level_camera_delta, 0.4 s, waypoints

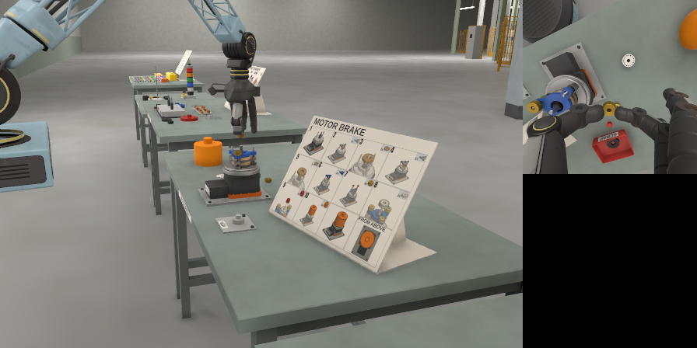R -68 296 1488, 0 100 0, 13 0 99, 15, tips 0 -21 158, 30 98 176, 0 17 160, -30 95 177. Base. Camera 472, 0 28 96, 100 0 0

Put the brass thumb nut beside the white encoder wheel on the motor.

R480492423499466500485t500506497i500500500m500490495r500500500 B500500500
